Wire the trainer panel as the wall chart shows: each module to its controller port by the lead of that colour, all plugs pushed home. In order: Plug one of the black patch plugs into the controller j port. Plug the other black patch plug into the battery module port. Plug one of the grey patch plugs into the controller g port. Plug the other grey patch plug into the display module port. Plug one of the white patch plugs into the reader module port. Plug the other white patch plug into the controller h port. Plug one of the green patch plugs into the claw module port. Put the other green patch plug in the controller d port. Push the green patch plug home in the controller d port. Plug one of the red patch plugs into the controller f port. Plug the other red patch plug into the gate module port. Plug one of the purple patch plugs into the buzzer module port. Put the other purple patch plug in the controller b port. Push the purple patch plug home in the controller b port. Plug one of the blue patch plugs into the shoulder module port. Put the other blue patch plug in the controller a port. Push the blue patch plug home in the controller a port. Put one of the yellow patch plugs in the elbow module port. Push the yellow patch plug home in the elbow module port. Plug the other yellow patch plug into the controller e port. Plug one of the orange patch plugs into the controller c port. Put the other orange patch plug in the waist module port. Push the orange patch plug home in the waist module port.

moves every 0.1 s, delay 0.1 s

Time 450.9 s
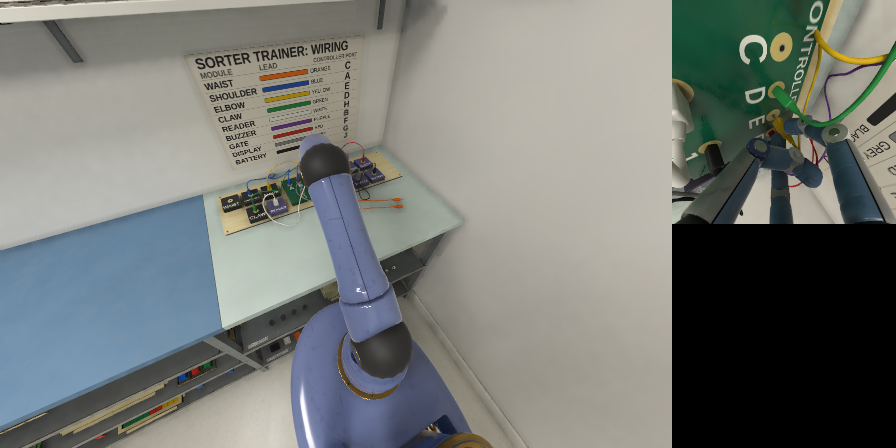C550 R486649451507573568501432573018t500528600i511502643m488499643e495566338

R500506499
R500507499
R500508498
R500509498
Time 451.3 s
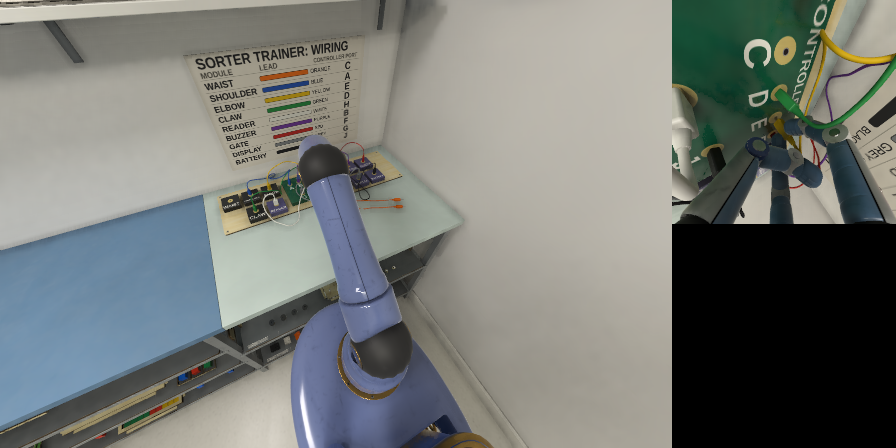C550 R486650451507573568501432573018t500528600i511503643m488500643e494566338

R501510499
R501510500
R501508501
hold
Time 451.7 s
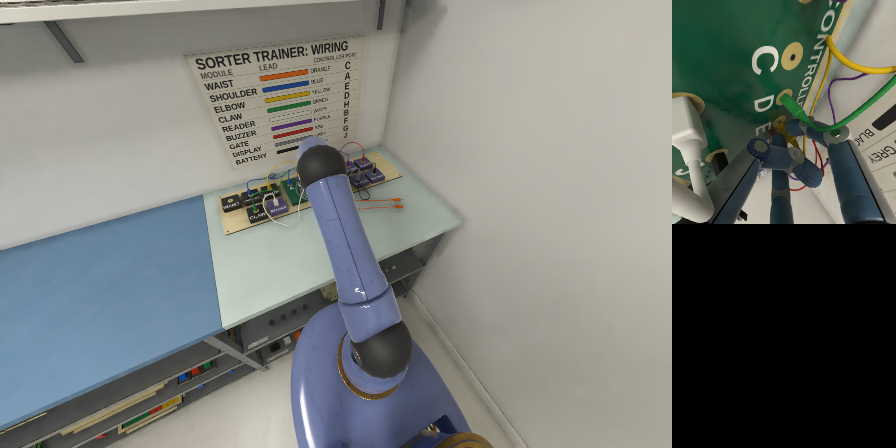C550 R486652451507573568501432573018t500528600i510505643m489500643e493566338

hold
hold
hold
R502508501
R502510500
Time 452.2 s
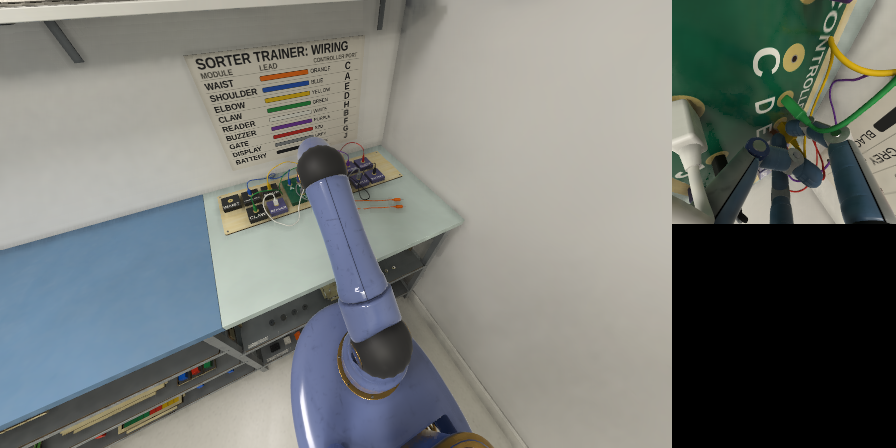C550 R486652451507573568501432573018t500528600i510505643m489499643e493567339

R502510500
hold
hold
hold
R501501501
